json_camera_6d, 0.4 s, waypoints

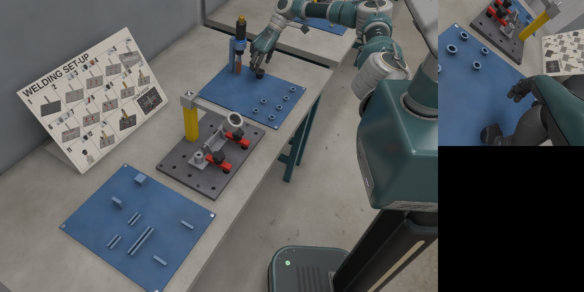R 164 -316 1306, -12 61 79, -66 54 -52, 67, tips 15 6 124, 23 88 126, 7 88 126, -10 40 66, -22 40 59. Base. Camera 860, 1 -65 -76
{"arm": {"position": [0.164, -0.316, 1.306], "rotation": [0.740, 0.584, -0.333, -0.661, 0.540, -0.520], "gripper": 0.067, "thumb": [0.015, 0.006, 0.124], "index": [0.023, 0.088, 0.126], "middle": [0.007, 0.088, 0.126], "ring": [-0.010, 0.040, 0.066], "little": [-0.022, 0.040, 0.059]}, "base": [0.000, 0.000, 0.000]}

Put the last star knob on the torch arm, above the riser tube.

{"arm": {"position": [0.171, -0.316, 1.348], "rotation": [0.796, 0.554, -0.246, -0.588, 0.608, -0.533], "gripper": 0.066, "thumb": [0.015, 0.006, 0.124], "index": [0.023, 0.087, 0.126], "middle": [0.007, 0.088, 0.126], "ring": [-0.010, 0.040, 0.066], "little": [-0.021, 0.039, 0.059]}, "base": [0.000, 0.000, 0.000]}
